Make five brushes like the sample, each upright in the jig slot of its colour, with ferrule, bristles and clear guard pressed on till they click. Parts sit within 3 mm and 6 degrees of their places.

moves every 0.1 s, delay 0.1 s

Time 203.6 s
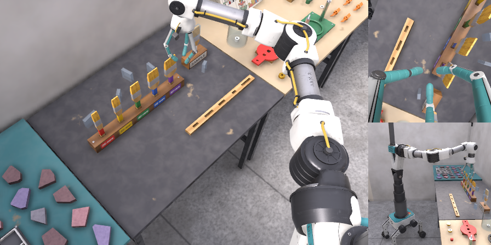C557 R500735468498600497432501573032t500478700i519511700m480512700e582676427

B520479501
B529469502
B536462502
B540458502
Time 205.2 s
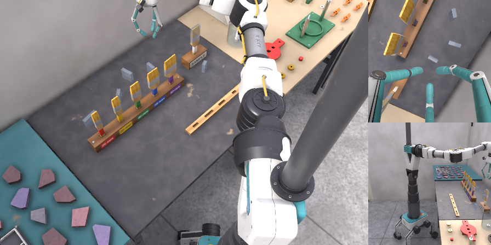C557 R469735501499600497431501572032t500478700i519511700m480512700e551676461

hold
hold
hold
R492508496500510500500
R483518493500521499500t500498500i502501500m498501500
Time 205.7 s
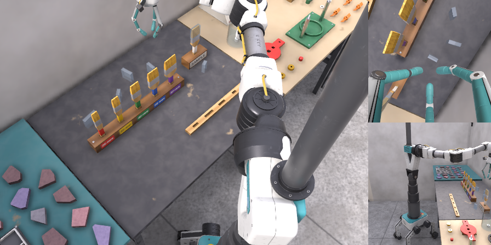C557 R469735502498600497431501572032t500478700i519511700m480512700e551676462

R475527490501530499500t500497500i503502500
R473530490501534499500
R473531490501536499500
R473532490501536499500
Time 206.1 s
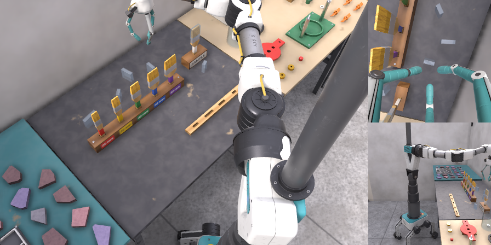C557 R462742499499600498453502588037t500475700i522512700m479513700e546677462

R472533490501536499500
R471532491501536499500
R472532491501536499500
R473533491501536499500
